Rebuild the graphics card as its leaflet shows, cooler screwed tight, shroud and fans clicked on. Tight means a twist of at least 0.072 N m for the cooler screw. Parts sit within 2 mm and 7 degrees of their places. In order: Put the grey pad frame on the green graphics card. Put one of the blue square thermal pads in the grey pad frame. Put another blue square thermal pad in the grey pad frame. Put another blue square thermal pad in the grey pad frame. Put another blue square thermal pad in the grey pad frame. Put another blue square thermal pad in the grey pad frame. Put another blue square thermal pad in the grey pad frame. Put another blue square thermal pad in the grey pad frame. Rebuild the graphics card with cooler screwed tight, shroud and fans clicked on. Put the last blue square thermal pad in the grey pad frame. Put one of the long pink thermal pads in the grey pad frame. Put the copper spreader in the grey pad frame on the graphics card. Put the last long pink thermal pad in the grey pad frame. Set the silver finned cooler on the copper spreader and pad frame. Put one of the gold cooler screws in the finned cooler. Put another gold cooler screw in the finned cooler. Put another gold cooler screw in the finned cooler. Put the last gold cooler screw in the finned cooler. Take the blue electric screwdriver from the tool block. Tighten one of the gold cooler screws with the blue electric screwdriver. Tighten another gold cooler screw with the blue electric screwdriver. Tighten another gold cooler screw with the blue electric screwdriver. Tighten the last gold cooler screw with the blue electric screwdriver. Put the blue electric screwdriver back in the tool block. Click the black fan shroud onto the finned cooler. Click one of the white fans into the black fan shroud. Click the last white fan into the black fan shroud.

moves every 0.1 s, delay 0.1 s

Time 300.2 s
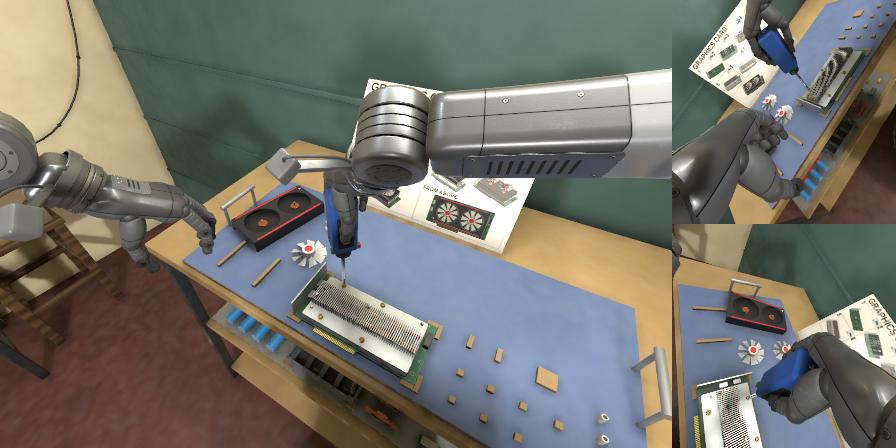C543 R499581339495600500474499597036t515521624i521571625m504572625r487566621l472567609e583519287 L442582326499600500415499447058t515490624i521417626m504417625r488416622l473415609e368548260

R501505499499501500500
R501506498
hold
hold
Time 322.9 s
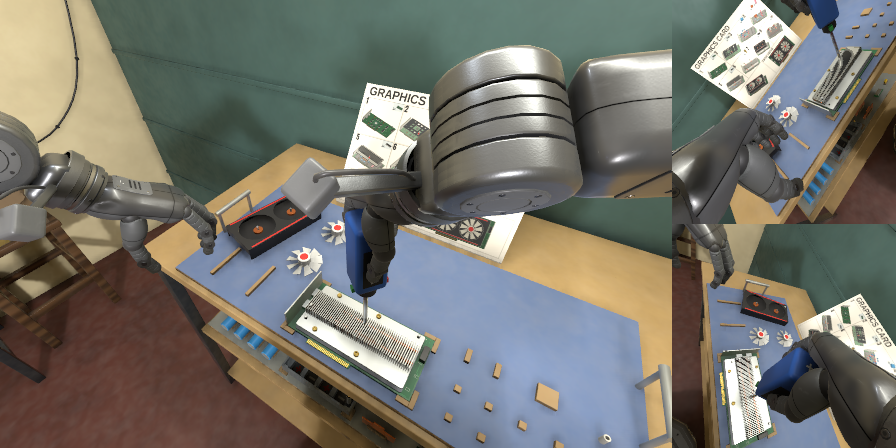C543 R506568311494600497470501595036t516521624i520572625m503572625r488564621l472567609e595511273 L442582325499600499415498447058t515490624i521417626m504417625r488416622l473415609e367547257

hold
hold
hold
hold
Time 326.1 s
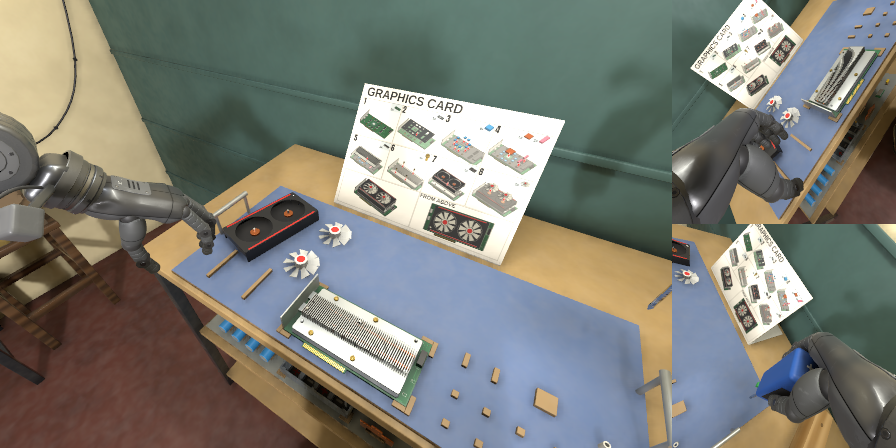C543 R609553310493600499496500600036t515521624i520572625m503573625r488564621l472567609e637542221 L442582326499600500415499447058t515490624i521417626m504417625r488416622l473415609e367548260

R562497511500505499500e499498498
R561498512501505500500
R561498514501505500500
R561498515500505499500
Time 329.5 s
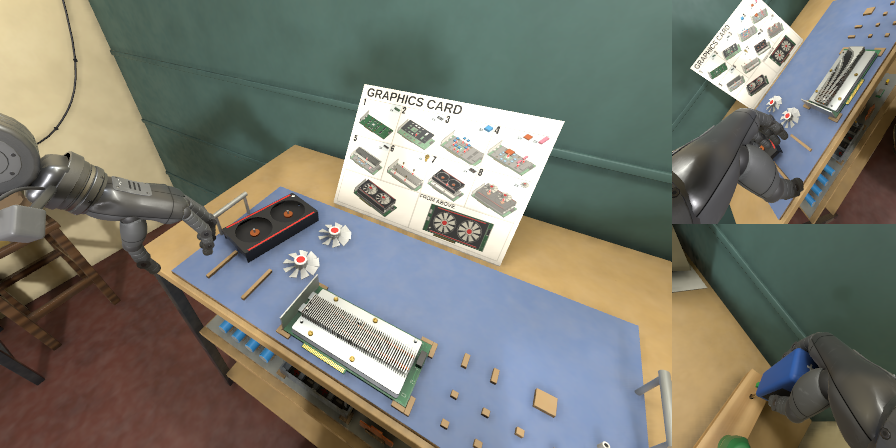C543 R673578324492600502513499599036t514521624i521571625m504573625r488564621l472567609e635544236 L442582326499600500415499447058t515490624i521417626m504417625r488416622l473415609e367548260

R499517499t505535487
R499511499
R499506499
R499502499
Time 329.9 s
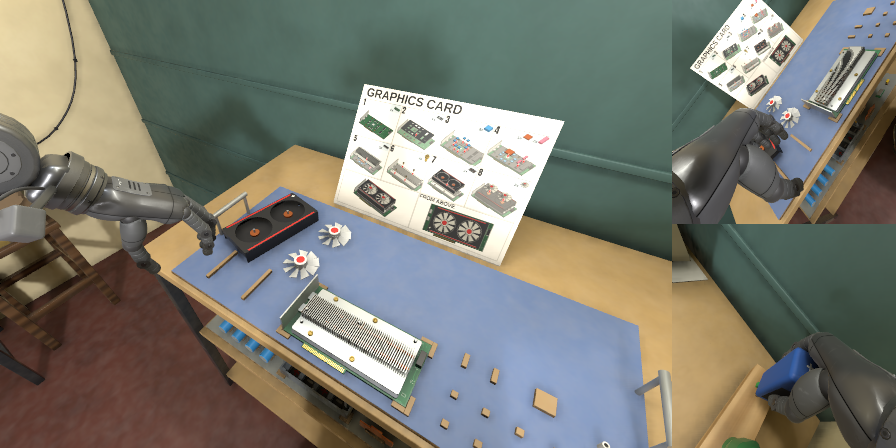C543 R673586324492600502513499599036t515521624i521572625m504573625r488564621l472567609e635547235 L442582326499600500415499447058t515490624i521417626m504417625r488416622l473415609e367548260

Rt503535488r500501501
hold
hold
R499498499t501519496i500488498m500493498r500501500
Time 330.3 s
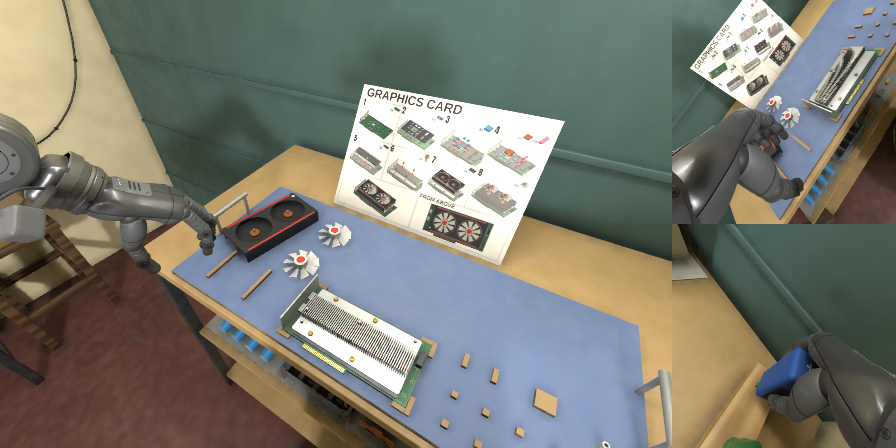C543 R673586324492600502513499599036t515521624i521572625m504573625r488564622l472567609e635547234 L442582326499600500415499447058t515490624i521417626m504417625r488416622l473415609e367548260

Rt501500500i501500500m500499500r500500499
Rt500499500i500501500m500501500r500501500l500501500
Rt500499500i499502500m500502500r500502500l500502500
Rt500499500i499502500m500502500r500503500l500503500
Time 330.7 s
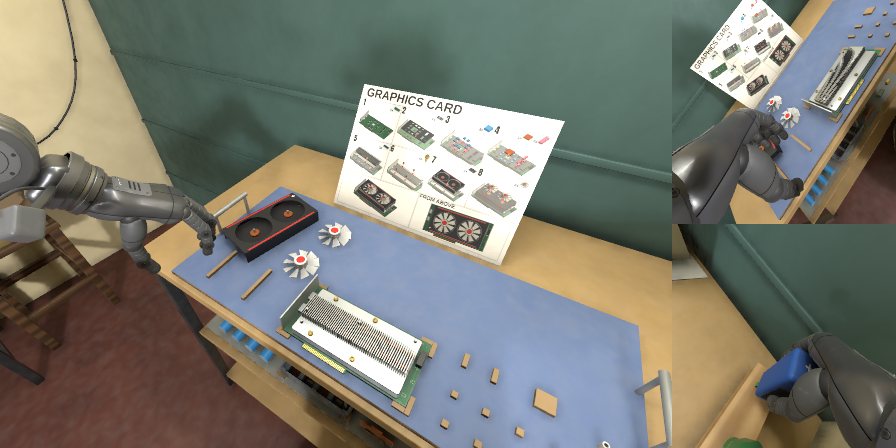C543 R673586324492600502513499599041t516518625i521574626m504574626r488564622l472568609e635547234 L442582326499600500415499447058t515490624i521417626m504417625r488416622l473415609e367548260

Rt500498500i500502500m500503500r500504500l500504500
Rt500492500i500507500m500507500r500512500l500512500
Rt500489500i500512500m500512500r500518500l501515500
Rt500492500i500509500m500508500r500516500
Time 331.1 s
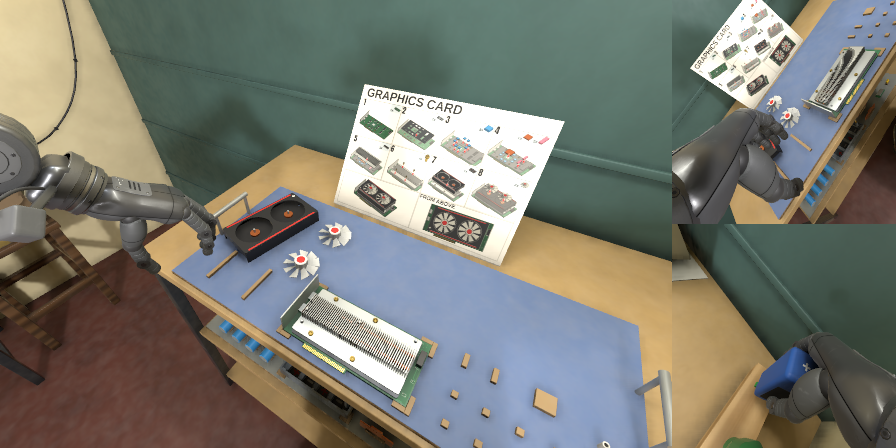C543 R673586324492600502513499599050t516514625i521578626m504580626r488573622l472577610e635547235 L442582326499600500415499447058t515490624i521417626m504417625r488416622l473415609e367548260

hold
Rl500503500
Rl500503500
R499496499
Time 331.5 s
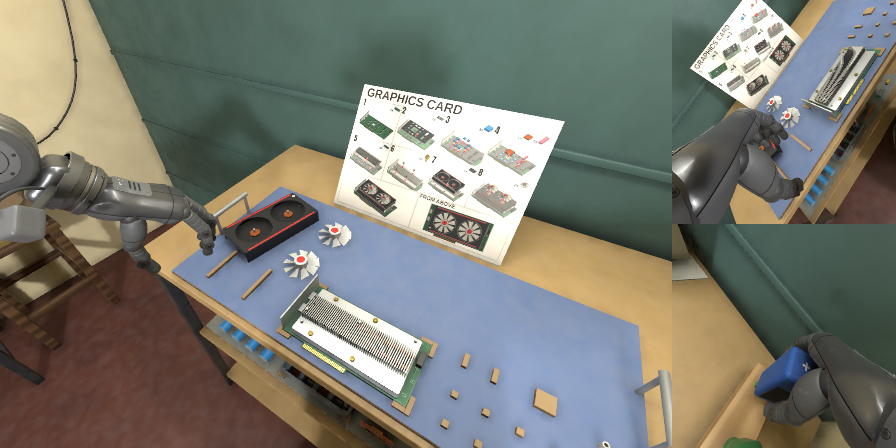C543 R673586324492600502513499599063t515508625i521585626m504586626r488586622l473587609e635547235 L442582326499600500415499447058t515490624i521417626m504417625r488416622l473415609e367548260

R499490499
R499480499
R498470499
R498461500e497484507 Le500501500
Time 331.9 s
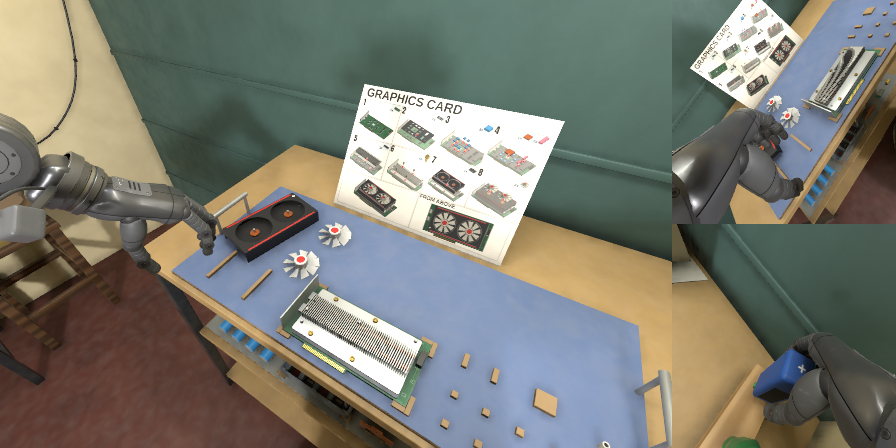C543 R673580324492600502513499599063t515508625i521585626m504586626r488586622l473588609e635545235 L442582326499600500415499447058t515490624i521417626m504417625r488416622l473415609e367548260

R498454500e495481512
R499461500e494482511
R499478500
hold
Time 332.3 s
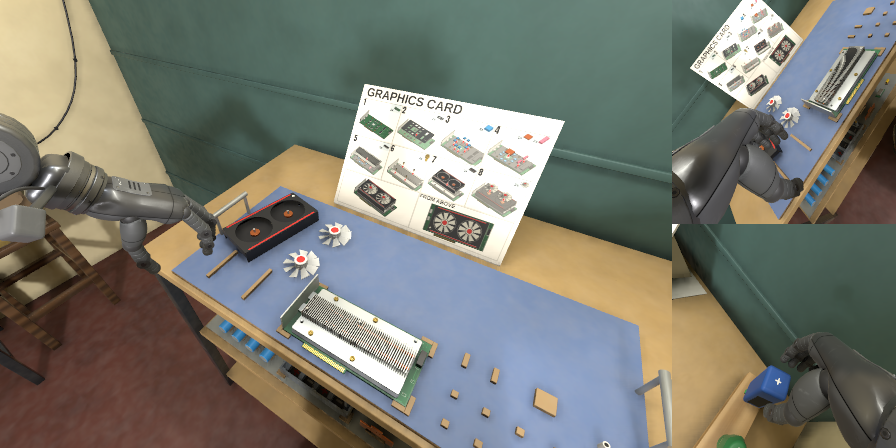C543 R673566324492600502513499599063t515508625i521585626m504586626r488586622l473588609e633538239 L442582326499600500415499447058t515490624i521417626m504417625r488416622l473415609e368548260

hold
hold
hold
hold
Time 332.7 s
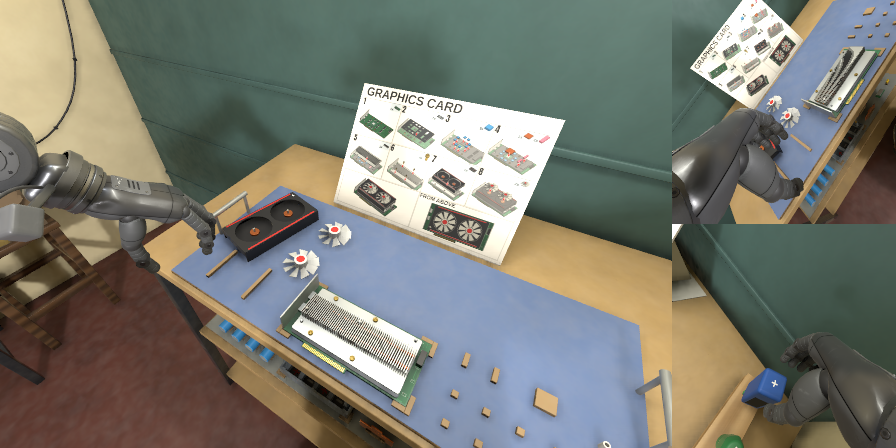C543 R673566324492600502513499599063t515508625i521585626m504586626r488586622l473588609e633538239 L442582326499600500415499447058t515490624i521417626m504417625r488416622l473415609e367548260

hold
R500499499
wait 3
Lt500501500i500497499m500499500
Lt500512500i500485497m499491499r500497500l500499500
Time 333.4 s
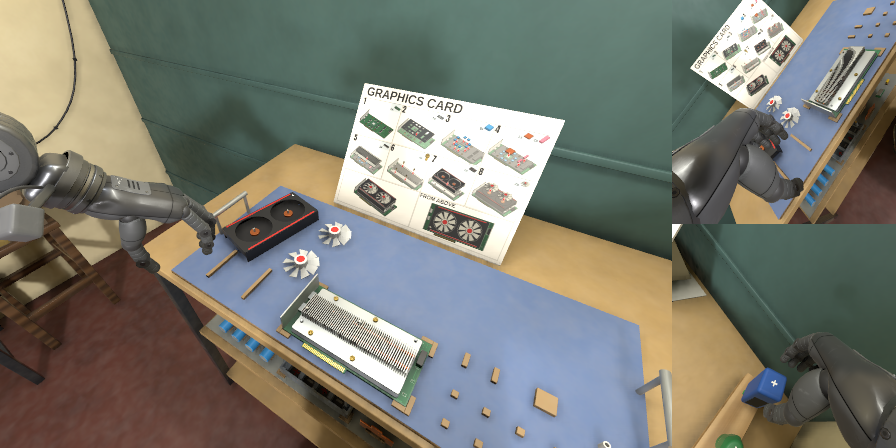C543 R673566324492600502513499599063t515508625i521585626m504586626r488586622l473588609e633538239 L442582326499600500415499447058t515490624i521416625m504417625r488416622l473415609e367548260

Lt500529496i500469492m499477496r500484498l499491498
Lt498538488i500462485m500466490r500468492l499482493
Lt499532484m500463484r500461485l498470483
Lt500520485i500483489l497470477
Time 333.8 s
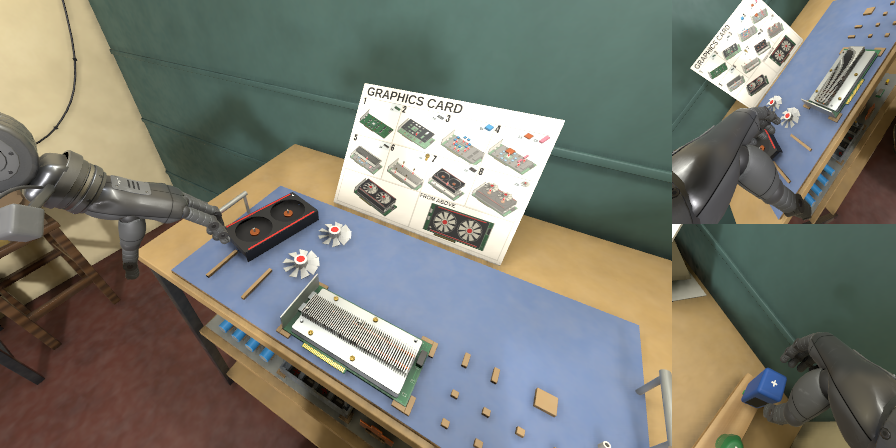C543 R673566324492600502513499599063t515508625i521585626m504586626r488586622l473588609e633538239 L442582326499600500415499447096t514527615i521378612m504383616r488386615l472396602e367548260

Lm500487492l498480483
Li500496497r500493495l499492491
Ll500496495
R499497500 L500497502500498500500t500495505i500505505m500505505r500505505l502507508
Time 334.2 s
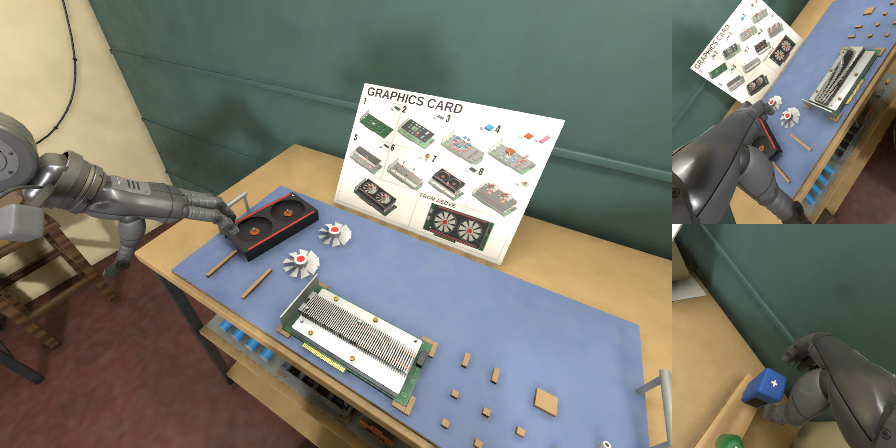C543 R673566324492600502513499599063t515508625i521585626m504586626r488586622l473588609e633538239 L442582326499600500415499447096t515536606i521371607m504370608r488370605l469376584e367548260

R499494499 L501492506500493500500t500489509i500511509m500511509r500512510l502509510
R494490498 L504491515500487500500t500489509i500512510m500512510r500512510l502510510
R485487496 L507494525500480500500t501490506i500506504m500506504r500506504l501504504
R473488494 L511498535500474500500t501494504i500505504m500505504r500504503l500503502e511488527
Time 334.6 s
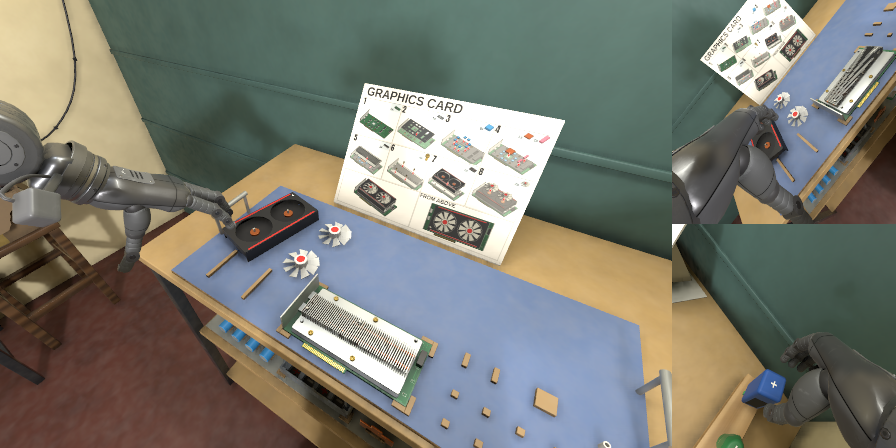C543 R669562323492600502513499599063t515508625i521585626m504586626r488586622l473588609e633538237 L444579333499600499428499430096t515523616i521382617m504381618r488382615l472386595e369546264

R460492492500500499500 L513499542501470500500t500501500i500502501m500501500e517485532
R451497489 L514499546501467500500t500507495m500502501r500502501l500501501e522484537
R445499487500500499500 L514499548501465500500t500502499i500502501m500502501e527484540
R442499486500500499500 L515501549501464500500t500498501
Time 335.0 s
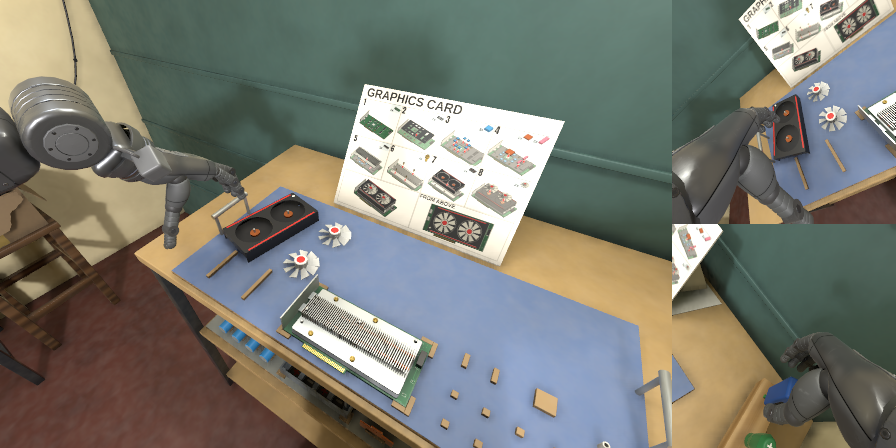C543 R650562319494600502514499599063t515508625i521585626m504586626r488586622l473588609e636542225 L449580352500600499466499406096t515526616i521385618m504384619r488384616l472387596e377541278

R441499486 L515503548501465500500t500497501
R442499487499500499500 L515508546501466500500t500497501
R441498487 L514513545501465501500t500495502i500503501m500501500
R440500487 L513520544501464501500t500499501i500499500m501500500e550495539
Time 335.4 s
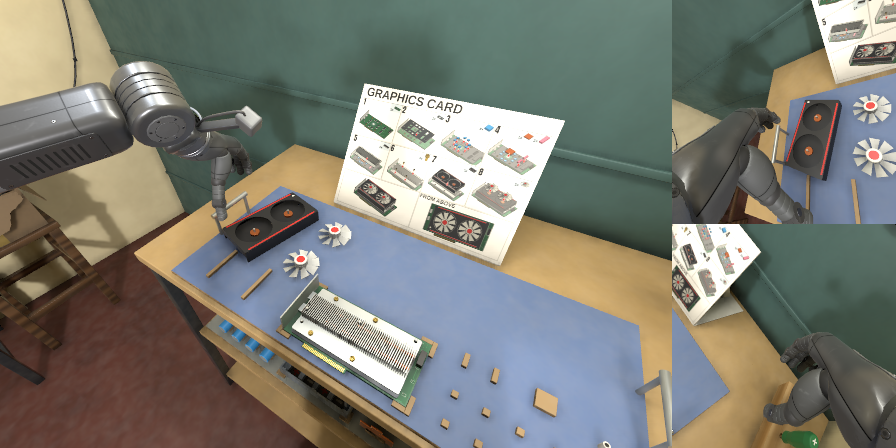C543 R628562314496600502514499599063t515508625i521585626m504586626r488586622l473588609e637545219 L455584371500600499513499401096t515521618i521387619m504385620r488384616l472387596e393537294

R441503487500500500500 L512525540501465501500t502500500i500499500m500499500
R442507487500500499500 L511531535501465501500t500501499m500499500
R443512487 L509539528501465501500t499500500
R445518488499499499500 L505543520501470500500
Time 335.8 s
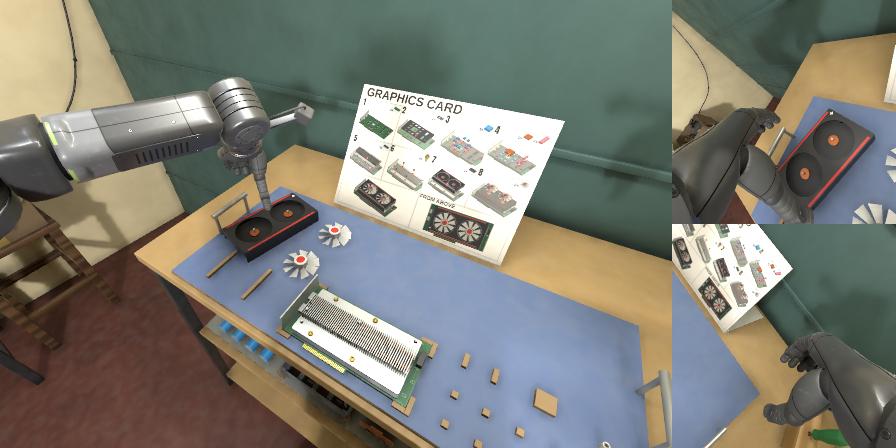C543 R608565310497600502514498599063t515508625i521585626m504586626r488586622l473588609e637546218 L459594383500600499552499415096t516521618i521385619m504384620r488384616l472387596e413540307

R448524488 L503543512501479500500
R453532489 L501536505501489500500e518516508
R460540491500500499500e499500507 L499527501
R470546493e500502507 L499515500
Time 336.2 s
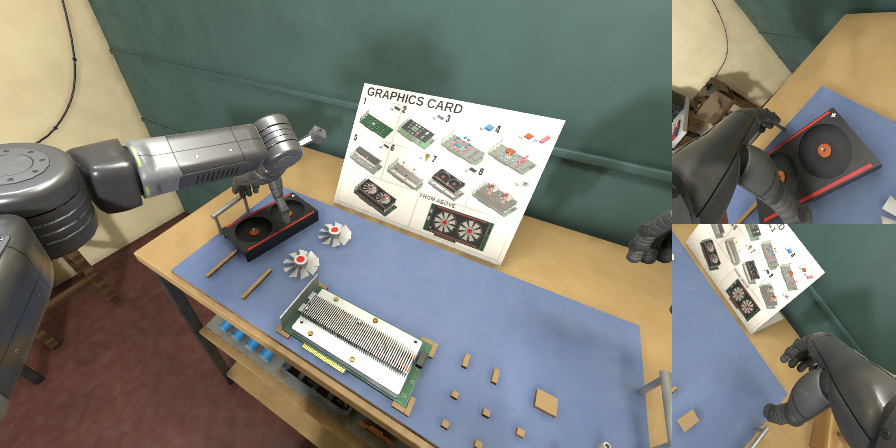C543 R588580305499600501514499599063t515508625i521585626m504586626r488586622l473588609e637546220 L460610386500600500568500426096t515521618i521385619m504384620r488384616l472387596e421546311

R479547495e500503505 L499506499
R487543497
R494532498 L499499499
R497522498
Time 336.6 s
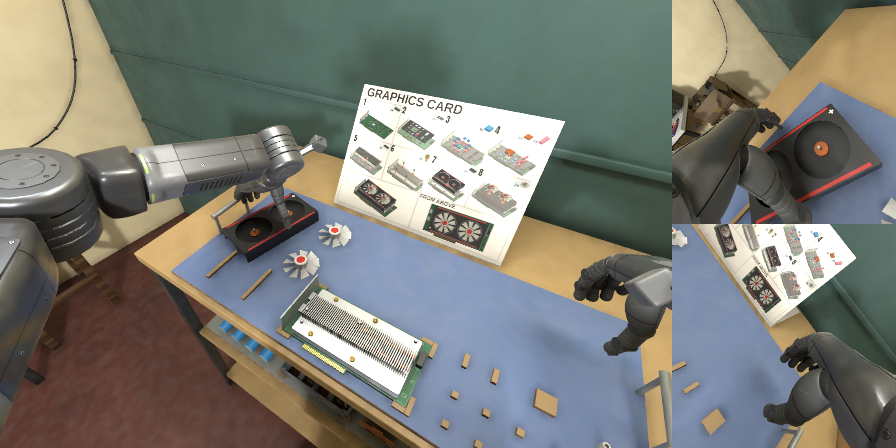C543 R584595305499600501514499599063t515508625i521585626m504586626r488586622l473588609e637548222 L460611386500600500568500426096t515521618i521385619m504384620r488384616l472387596e422547311

hold
hold
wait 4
L498499500
hold
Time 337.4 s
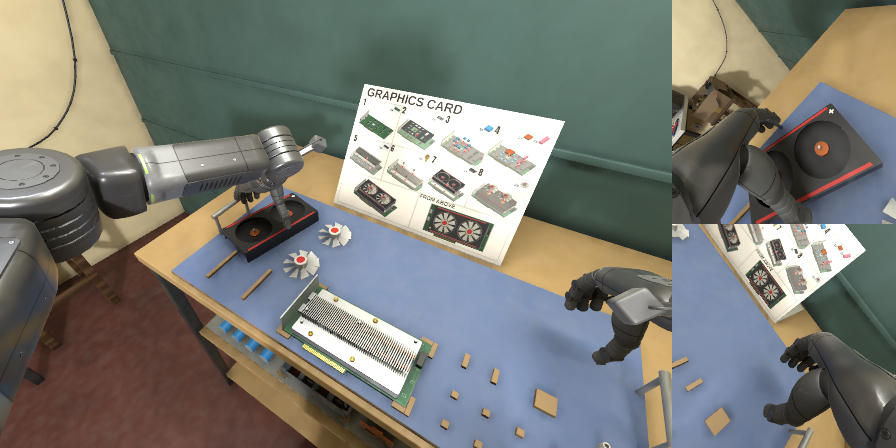C543 R584597304499600501514499599063t515508625i521585626m504586626r488586622l473588609e637548222 L459611386500600500568500426096t515521618i521385619m504384620r488384616l472387596e421547311

hold
L499499499
hold
L499500499
L500506499
L501513499
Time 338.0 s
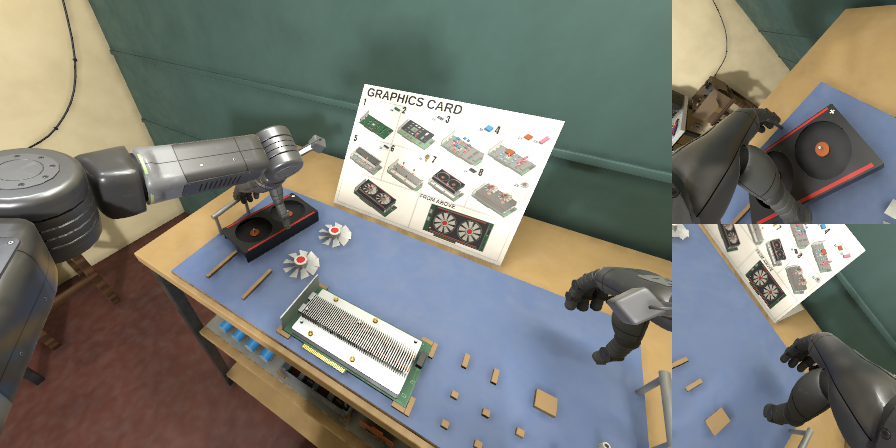C543 R584597305499600501514499599063t515508625i521585626m504586626r488586622l473588609e637548222 L459612386500600500568500426096t515521618i521385619m504384620r488384616l472387596e421548311

L501517499500499500500
L501517499
L500514499
L500509499
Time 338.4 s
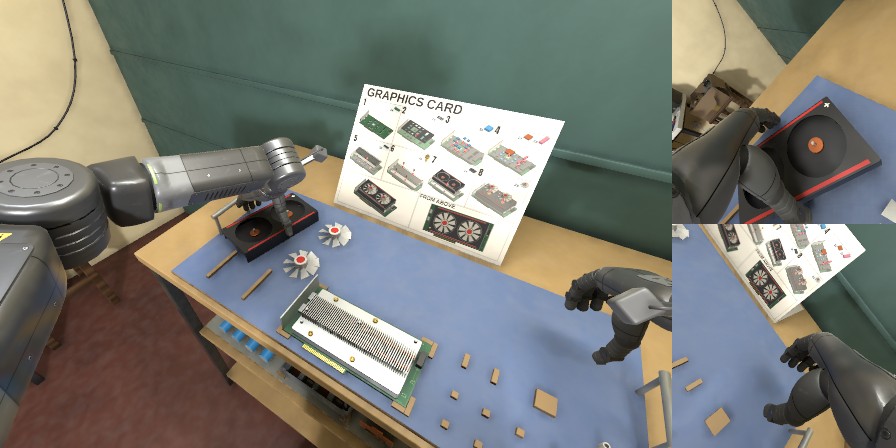C543 R584597304499600501514499599063t515508625i521585626m504586626r488586622l473588609e637548222 L460618386500600500568500427096t515521618i521385619m504384620r488384616l472387596e423552312

L500506499
L500503499
L499501499
hold
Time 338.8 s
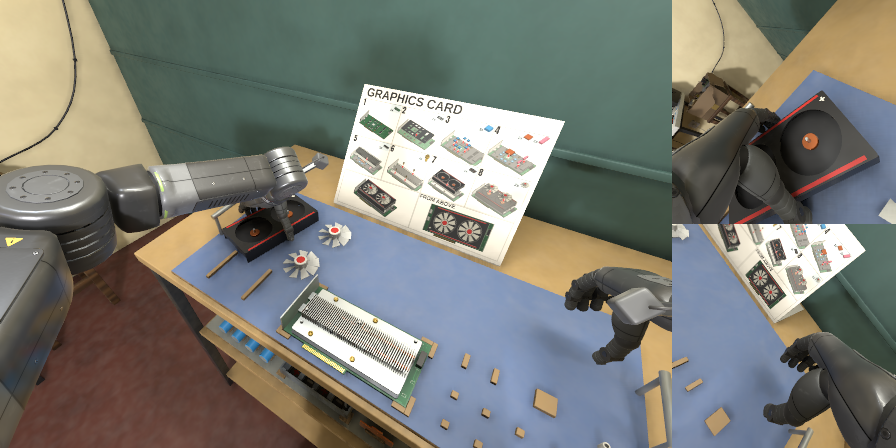C543 R584597304499600501514499599063t515508625i521585626m504586626r488586622l473588609e637548222 L460621386500600500568500427096t515521618i521385619m504384620r488384616l472387596e423553312

Lt500496503i500507504m500505503r500504503l500505503
hold
Lt500495503i500508504m500505503r500505503l500504503
Lt500493503i500503501m500505503r500506503l500505504
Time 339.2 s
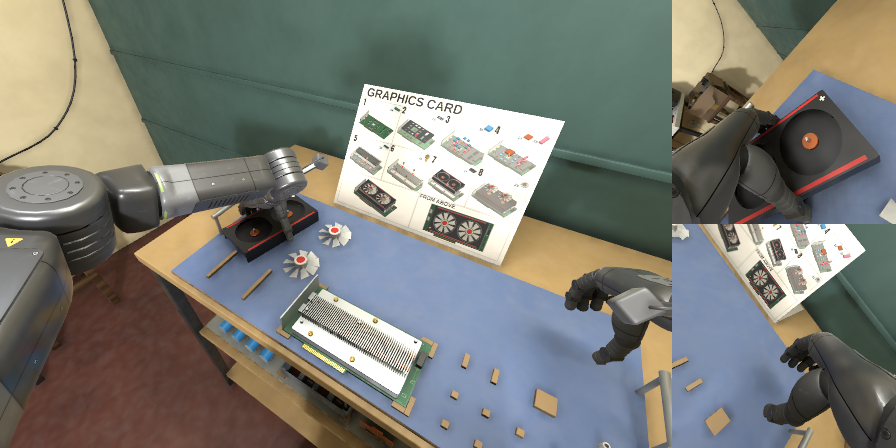C543 R584597304499600501514499599063t515508625i521585626m504586626r488586622l473588609e637548222 L460621386500600500568500427096t515519620i521390622m504389623r488388619l472392599e423553312

Lt501497501m500505503r500506503
Lm500506502r500505502l500505503
Lm500506500r500505501l500504502
Lt500499500m500505500r500505500l500502501
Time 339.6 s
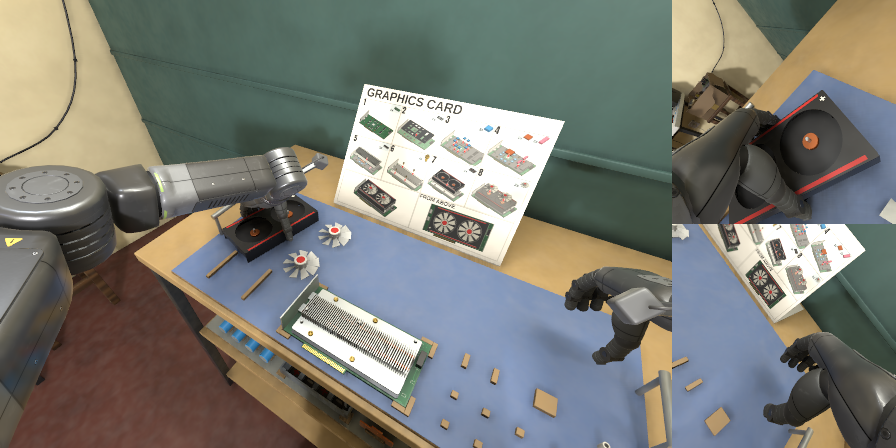C543 R584597305499600501514499599063t515508625i521585626m504586626r488586622l473588609e637548222 L460621386500600500568500427096t515517621i521391622m504397625r488397622l472398603e423553312

Lm500499500r500504500l500497498
Lt500494502i500503501m500500501r499500500l500496498
Lt500490503i500505502m500502500r500501500
Lt500487503i500507502m500504500
Lt500488503r500503501l500501501
L499498500t500491502r500504501l500502501
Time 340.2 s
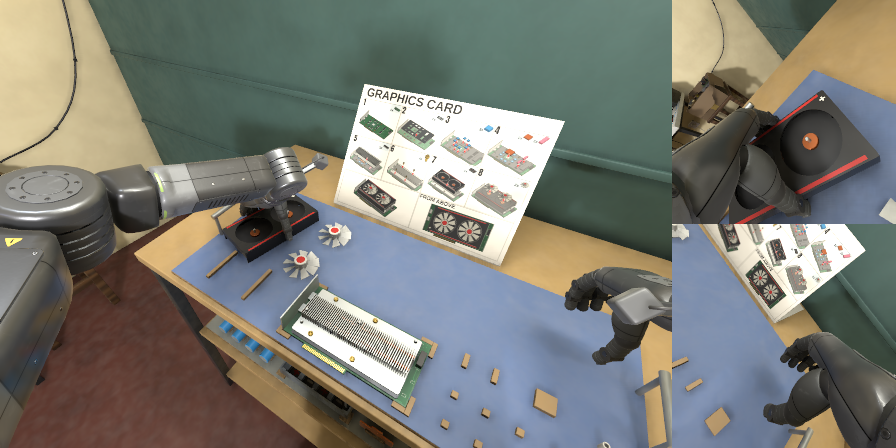C543 R584597305499600501514499599063t515508625i521585626m504586626r488586622l473588609e637548222 L460621386500600500568500427096t515512622i521392623m504396625r487396621l472394601e423553312

L498495500m500505501
L499492500
L499488499t498493502l500498499
L500485499
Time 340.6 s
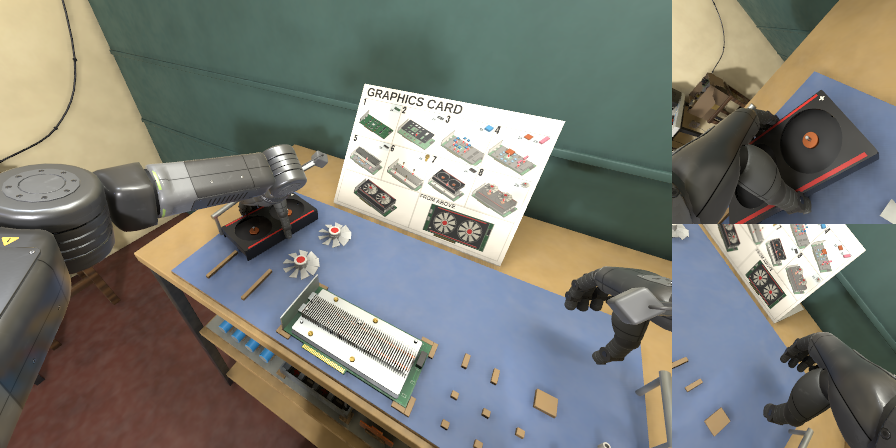C543 R584597304499600501514499599063t515508625i521585626m504586626r488586622l473588609e637548222 L460618386500600500568500427096t516513622i521392622m504396626r487396622l472394601e423552312

L499487499
Ll500501501
L499497499
hold
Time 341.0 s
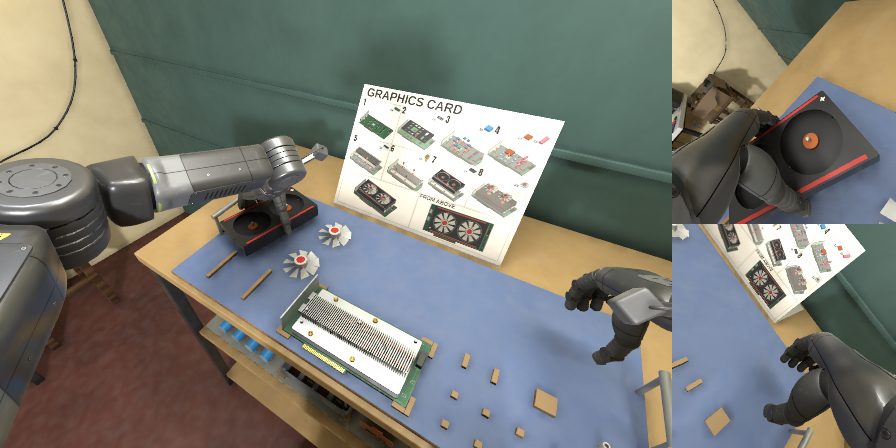C543 R584597304499600501514499599063t515508625i521585626m504586626r488586622l473588609e637548222 L460616386500600500568500427096t515514622i521393623m504396626r487396622l472395602e422550311

hold
L499491499
L499484499
L500475499500503500500
L500471497500507500500e492485497
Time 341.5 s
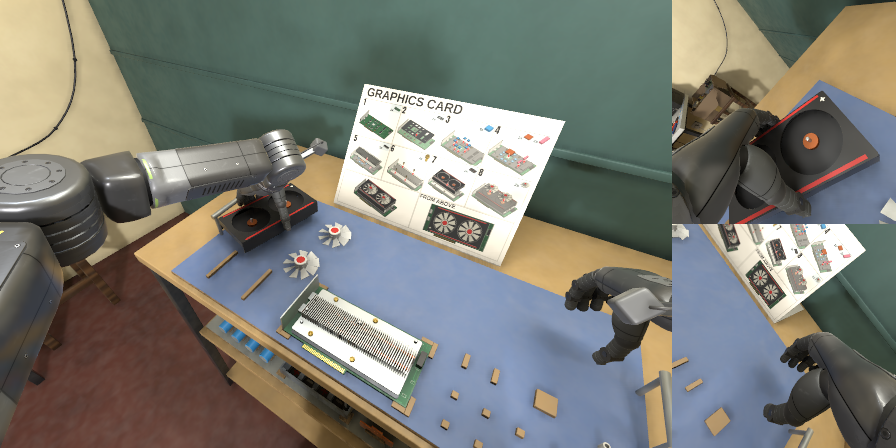C543 R584597304499600501514499599063t515508625i521585626m504586626r488586622l473588609e637548222 L460609386500600500566500425096t515514622i521393623m504396626r487396622l472395602e421548311

L502472495500516500500e485482494
L503477492500524500500
L505483489500529500500
L507485487500530499500
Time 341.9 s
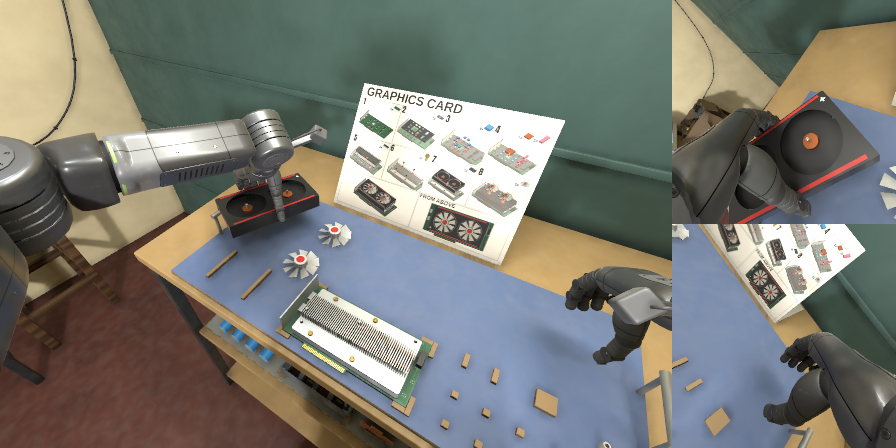C543 R584597304499600501514499599063t515508625i521585626m504586626r488586622l473588609e637548222 L462601383499600500539500408096t515514622i521393623m504396626r487396622l472395602e413542308

L508489484499530499500
L509491483499529499500
L510494482500529500500e480499489
L511496482500530500500e480499488
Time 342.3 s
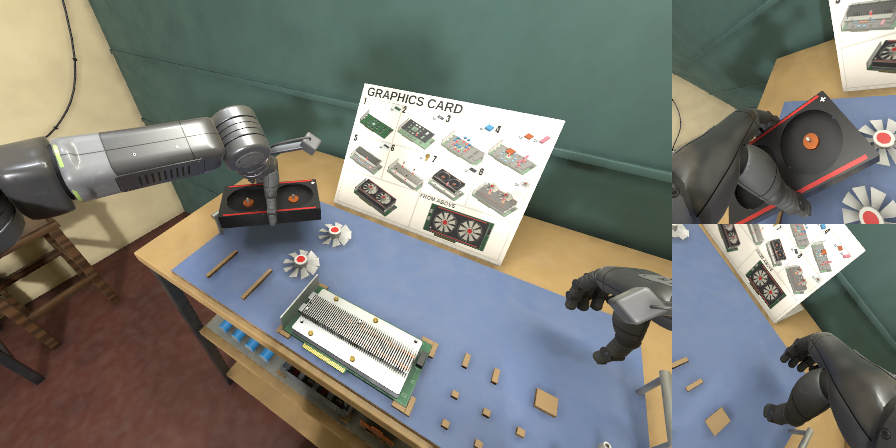C543 R584597304499600501514499599063t515508625i521585626m504586626r488586622l473588609e637548222 L466598377500600499504499400096t515514622i521393623m504396626r487396622l472395602e404542303

L510498481500530499500e483502490
L510499481500530499500e485504491
L511499481500530499500e486504491
L510499482500530500500t498491502i499504502m500504500r501504501e492504495
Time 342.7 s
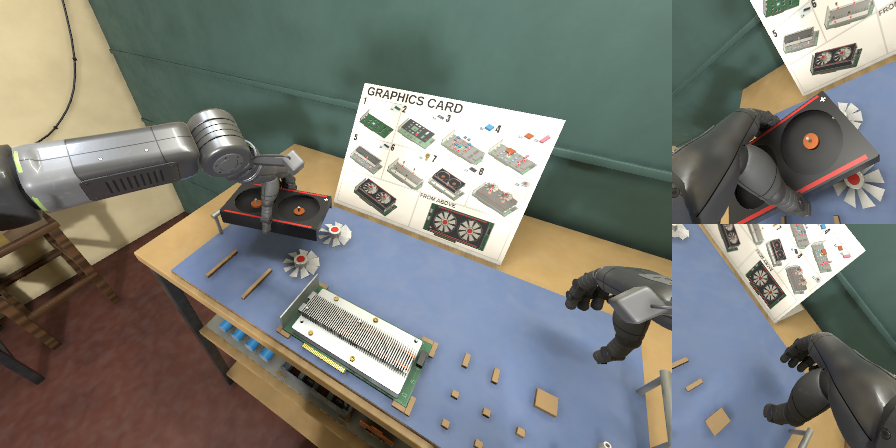C543 R584597304499600501514499599063t515508625i521585626m504586626r488586622l473588609e637548222 L472598369500600500459500409096t515514622i521393623m504396626r487396622l472395602e398543299

L510498482499530500500e492506495
L510498482500530500500e495506497
L510499482500530499500i500507502r501504501e496508498
L510499482500530499500e499507500
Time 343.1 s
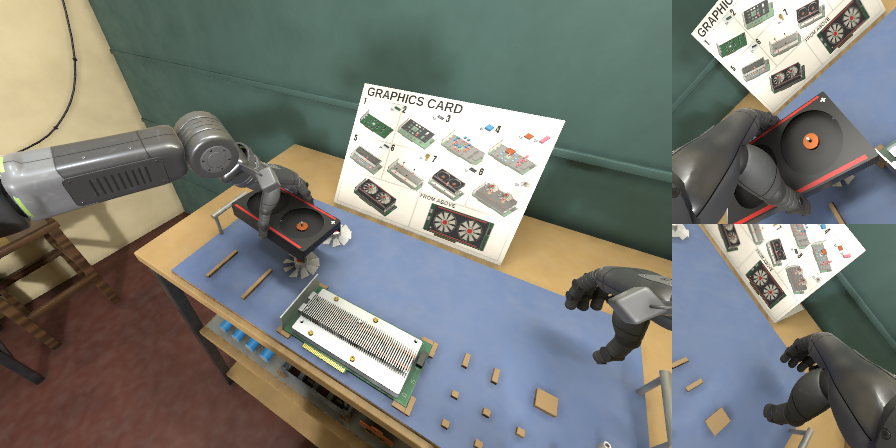C543 R584597305499600501514499599063t515508625i521585626m504586626r488586622l473588609e637548222 L476598363500600500429499429096t515513622i521391623m504396625r488396622l472395602e396545298

L510499481499531500500
L511498481500531500500
L511499481500531500500
L511499481500530500500
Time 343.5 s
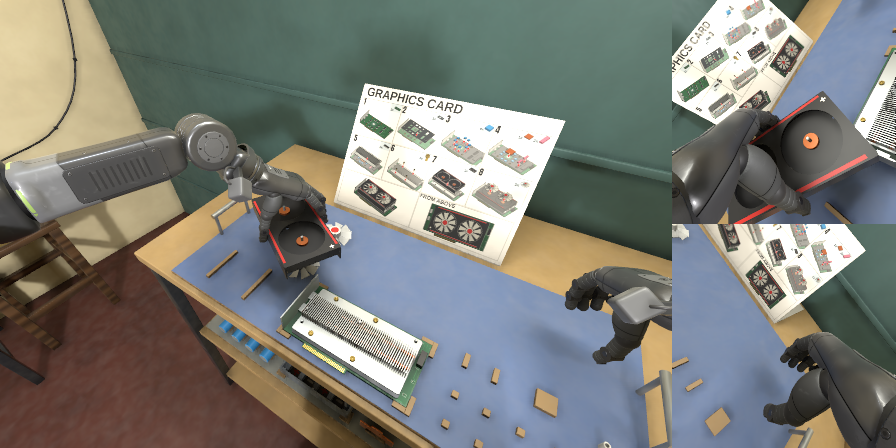C543 R584597304499600501514499599063t515508625i521585626m504586626r488586622l473588609e637548222 L481598355499600499405499469096t515513622i521392623m504396625r488396622l472395602e397549299

L510499482500530500500
L510499482500530500500e513505509
L510499482499530500500e516504510
L511499482499530500500e518504511
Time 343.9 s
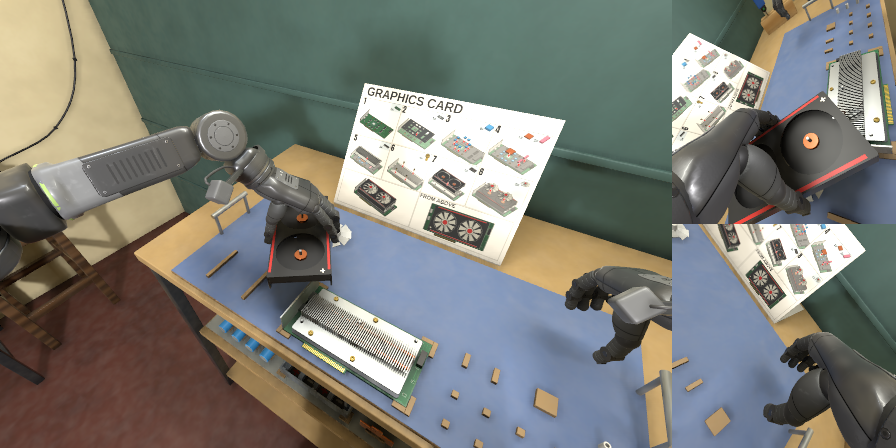C543 R584597304499600501514499599063t515508625i521585626m504586626r488586622l473588609e637548222 L484598348499600499400499505096t515513622i521392623m504396625r488396622l472395602e402551302

R500499499 L511499482500530500500e520504511
L510500482500530500500e521504511
L510498482500530500500e522502511
L510499481500530500500
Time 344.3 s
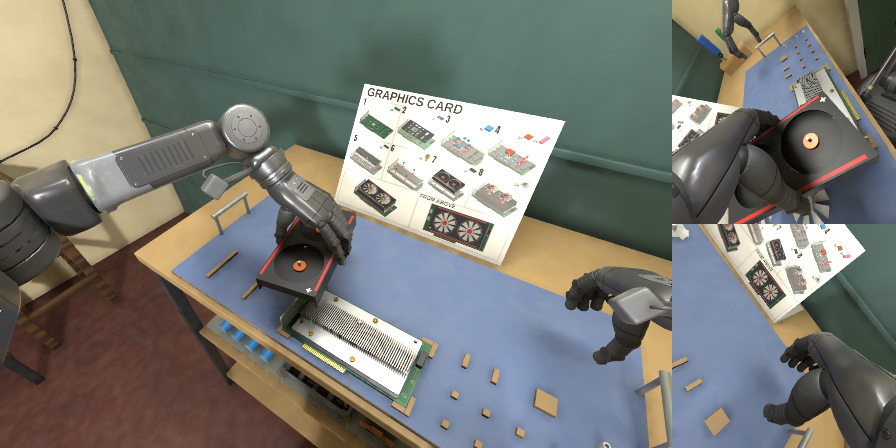C543 R584597304499600501514499599063t515508625i521585626m504586626r488586622l473588609e637548222 L489598340499600499413499550096t515513622i521392623m504396625r488396622l472395602e410553307

L510498482500530500500
L510498482500530500500
L511498481500530500500
L510498481500529501500t499493501i499506502m501506501r501505501e526497508
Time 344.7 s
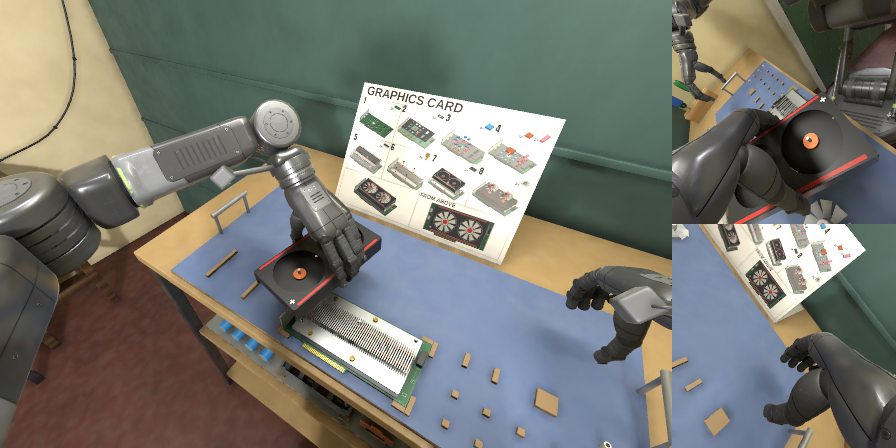C543 R584597304499600501514499599063t515508625i521585626m504586626r488586622l473588609e637548221 L493598333499600500441499581096t515513622i521392623m504396625r488396622l472395602e419554310

L510499481500530501500e527496507
L510499482500530500500e526497506
L510499482500530500500e527499506
L510499482500530500500e527499505
